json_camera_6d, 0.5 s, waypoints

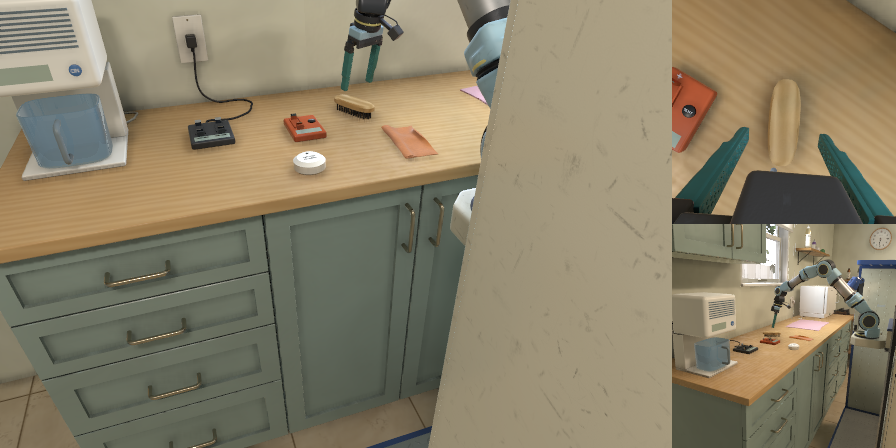R 54 -362 1197, -13 73 68, 71 -40 57, 80. Camera 1375, -1 -82 -57
{"arm": {"position": [0.054, -0.362, 1.197], "rotation": [-0.689, -0.558, 0.463, 0.713, -0.403, 0.574], "gripper": 0.080}}

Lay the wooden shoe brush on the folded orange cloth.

{"arm": {"position": [0.049, -0.313, 1.234], "rotation": [-0.704, -0.549, 0.450, 0.697, -0.412, 0.587], "gripper": 0.080}}
